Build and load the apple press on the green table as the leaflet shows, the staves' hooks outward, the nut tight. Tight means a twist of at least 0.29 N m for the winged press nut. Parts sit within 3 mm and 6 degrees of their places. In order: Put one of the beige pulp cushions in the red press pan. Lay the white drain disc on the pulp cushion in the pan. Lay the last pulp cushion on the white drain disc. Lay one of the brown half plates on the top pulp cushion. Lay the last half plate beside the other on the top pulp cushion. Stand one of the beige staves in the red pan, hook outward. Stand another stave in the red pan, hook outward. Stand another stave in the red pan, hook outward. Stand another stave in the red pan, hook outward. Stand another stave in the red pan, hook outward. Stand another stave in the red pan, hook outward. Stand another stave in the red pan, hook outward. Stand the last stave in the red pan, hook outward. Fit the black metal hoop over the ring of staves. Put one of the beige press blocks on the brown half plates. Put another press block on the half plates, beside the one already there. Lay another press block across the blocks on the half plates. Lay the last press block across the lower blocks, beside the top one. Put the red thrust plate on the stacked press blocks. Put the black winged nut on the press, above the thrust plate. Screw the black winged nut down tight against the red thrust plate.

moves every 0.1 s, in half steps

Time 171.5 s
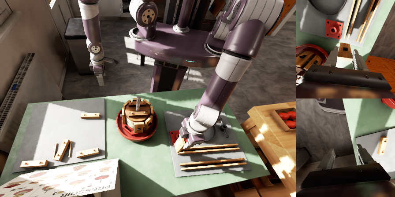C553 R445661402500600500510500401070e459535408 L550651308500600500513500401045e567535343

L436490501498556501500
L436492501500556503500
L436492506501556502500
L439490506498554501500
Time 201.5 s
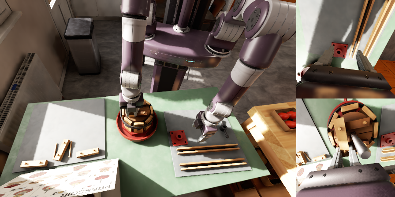C553 R493647337500600501600500510024e496530372 L573661322500600500512500401070e578536340

hold
hold
R501500502
R503500500498498501500
R504500499
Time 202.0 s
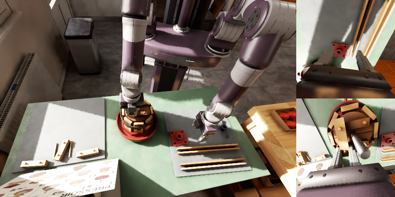C553 R493647337500600501600500510024e496530372 L573661322500600500512500401070e578536340

R504498499
R503500500
R501502502
hold
hold
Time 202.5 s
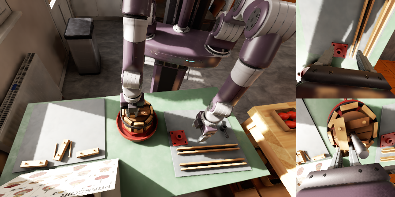C553 R493647337499600500599501511024e496530372 L573661322500600500512500401070e578536340

R501502502500500500515
R501502502500500500507
hold
hold
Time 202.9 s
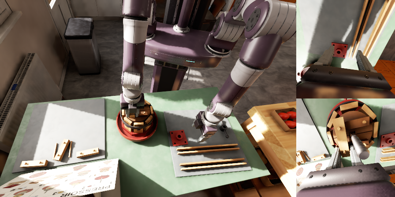C553 R493648337499600500599501511031e496530372 L573661322500600500512500401070e578536340

hold
hold
R501474502
R500452500499498498500
R492452496500488497500
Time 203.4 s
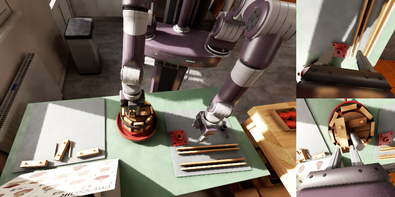C553 R493641337500600500599500513031e497526374 L573661322500600500512500401070e578536340

R480462490502476499511
R464480479501462502500
R451498469500452500500
R448510464500446500500
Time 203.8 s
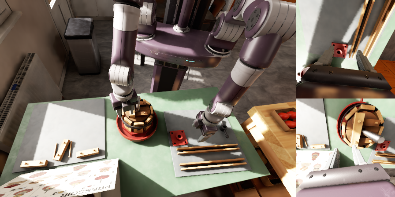C553 R485638331501600501591499542042e492525374 L573661322500600500512500401070e578536340

R448520464498444501500
R447530467498444501500
R449536469498444501500
R450540468498442501500
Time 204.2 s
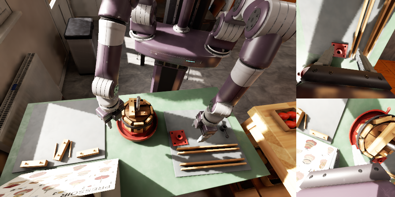C553 R473646323501600501564499577042e485534367 L573661322500600500512500401070e578536340

R451542462498444501500
R451546462498444501500
R452548466498444501500
R450554468498444501500
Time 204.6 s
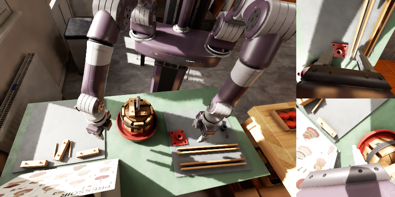C553 R462656315501600502526498597042e479547361 L573661322500600500512500401070e578536340

R451558469497444502500
R455560471496446501500
R461558472497450500500
R469548479498460501500
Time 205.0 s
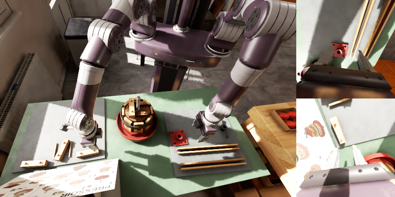C553 R452669309501600501486499599042e473564357 L573661322500600500512500401070e578536340

R478538484497470502500
R488528491497482502500
R498522497
hold
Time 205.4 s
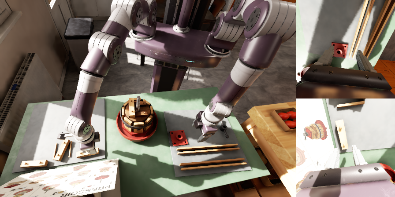C553 R450675307500600501475499597042e471573356 L573661322500600500512500401070e578536340

R501502502
hold
hold
R501514502
R502532499
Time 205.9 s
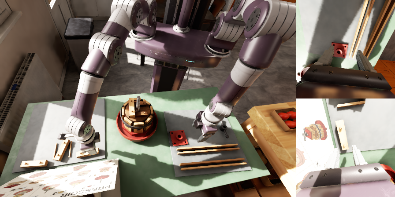C553 R450677306500600500475500597042e471575356 L573661322500600500512500401070e578536340

R503540498
R504540499
R503532500
R500520500
